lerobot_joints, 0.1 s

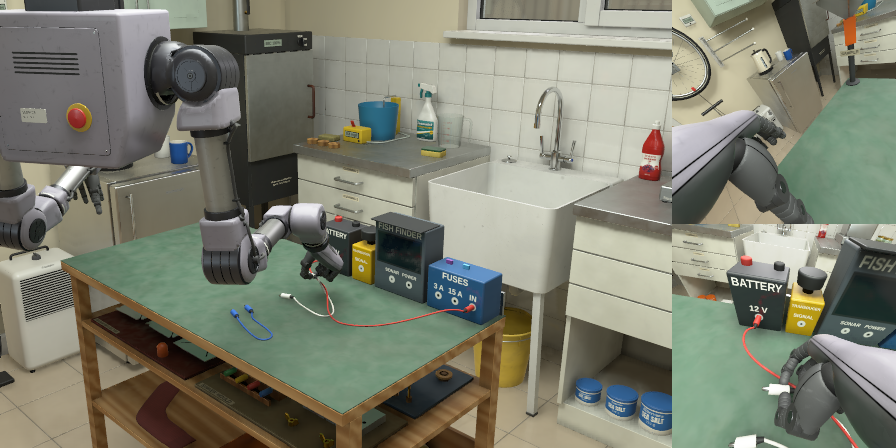R joints -4 5 97 2 -61 54, 461 -289 49, 11 44 -89, 72 -65 -23, 0, tips 13 34 108, 22 54 110, 5 45 63, -12 43 56, -28 40 51. L joints 4 5 110 -9 -78 38, 501 330 188, 11 -13 -99, -83 -56 -2, 96, tips 15 12 123, 26 -105 124, 5 -106 125, -16 -106 122, -40 -102 103. Torso joints 627. Base. Camera -1112 -762 741, 92 24 -32, 25 -97 0
{"right_j1.pos": -4.5, "right_j2.pos": 5.1, "right_j3.pos": 96.8, "right_j4.pos": 1.9, "right_j5.pos": -60.7, "right_j6.pos": 53.6, "right_grip.pos": 0, "right_thumb_x.pos": 13.4, "right_thumb_y.pos": 34.2, "right_thumb_z.pos": 108.3, "right_index_x.pos": 21.5, "right_index_y.pos": 54.3, "right_index_z.pos": 109.7, "right_middle_x.pos": 5.0, "right_middle_y.pos": 44.7, "right_middle_z.pos": 63.1, "right_ring_x.pos": -11.7, "right_ring_y.pos": 42.6, "right_ring_z.pos": 56.0, "right_little_x.pos": -27.7, "right_little_y.pos": 39.7, "right_little_z.pos": 50.9, "left_j1.pos": 4.2, "left_j2.pos": 5.3, "left_j3.pos": 110.3, "left_j4.pos": -9.3, "left_j5.pos": -78.2, "left_j6.pos": 37.8, "left_grip.pos": 100, "left_thumb_x.pos": 15.0, "left_thumb_y.pos": 12.0, "left_thumb_z.pos": 123.1, "left_index_x.pos": 25.9, "left_index_y.pos": -105.4, "left_index_z.pos": 124.4, "left_middle_x.pos": 5.0, "left_middle_y.pos": -106.2, "left_middle_z.pos": 125.3, "left_ring_x.pos": -16.1, "left_ring_y.pos": -106.3, "left_ring_z.pos": 121.7, "left_little_x.pos": -39.7, "left_little_y.pos": -102.0, "left_little_z.pos": 103.2, "t1.pos": 627.5, "forward.pos": 0.0, "left.pos": 0.0, "turn_left.pos": 0.0}

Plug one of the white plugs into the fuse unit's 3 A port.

{"right_j1.pos": -6.1, "right_j2.pos": 9.0, "right_j3.pos": 97.5, "right_j4.pos": -0.9, "right_j5.pos": -63.7, "right_j6.pos": 69.5, "right_grip.pos": 0, "right_thumb_x.pos": 17.2, "right_thumb_y.pos": 48.0, "right_thumb_z.pos": 101.9, "right_index_x.pos": 20.6, "right_index_y.pos": 41.6, "right_index_z.pos": 102.1, "right_middle_x.pos": 5.0, "right_middle_y.pos": 44.2, "right_middle_z.pos": 63.7, "right_ring_x.pos": -11.6, "right_ring_y.pos": 42.6, "right_ring_z.pos": 55.9, "right_little_x.pos": -27.3, "right_little_y.pos": 39.4, "right_little_z.pos": 51.6, "left_j1.pos": 4.2, "left_j2.pos": 5.3, "left_j3.pos": 110.3, "left_j4.pos": -9.4, "left_j5.pos": -78.2, "left_j6.pos": 37.8, "left_grip.pos": 100, "left_thumb_x.pos": 15.0, "left_thumb_y.pos": 11.9, "left_thumb_z.pos": 123.1, "left_index_x.pos": 25.9, "left_index_y.pos": -105.4, "left_index_z.pos": 124.4, "left_middle_x.pos": 5.0, "left_middle_y.pos": -106.2, "left_middle_z.pos": 125.3, "left_ring_x.pos": -16.1, "left_ring_y.pos": -106.3, "left_ring_z.pos": 121.7, "left_little_x.pos": -39.7, "left_little_y.pos": -102.0, "left_little_z.pos": 103.2, "t1.pos": 627.5, "forward.pos": 0.0, "left.pos": -0.1, "turn_left.pos": 0.0}
